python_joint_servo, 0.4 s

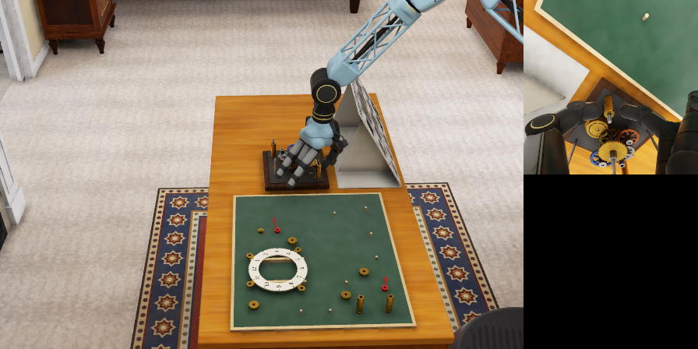R joints 29 54 26 93 -31 38 -35, 765 -126 63, 3 3 -100, 68 73 4, 27, tips 0 -26 158, 30 124 157, 0 24 160, -30 121 161. Torso joints 605. Camera 600 1388 1205, 17 -78 -61, -98 -21 -1
arm.servo_j([0.499, 0.951, 0.448, 1.630, -0.538, 0.669, -0.614])
arm.gripper.move(0.027)
arm.move_thumb(0.000, -0.026, 0.158)
arm.move_index(0.030, 0.124, 0.157)
arm.move_middle(0.000, 0.024, 0.160)
arm.move_ring(-0.030, 0.121, 0.161)
torso.move(0.605)

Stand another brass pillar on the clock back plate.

arm.servo_j([0.509, 0.918, 0.463, 1.639, -0.524, 0.693, -0.622])
arm.move_thumb(0.000, -0.027, 0.158)
arm.move_middle(0.000, 0.023, 0.160)
arm.move_ring(-0.030, 0.125, 0.157)
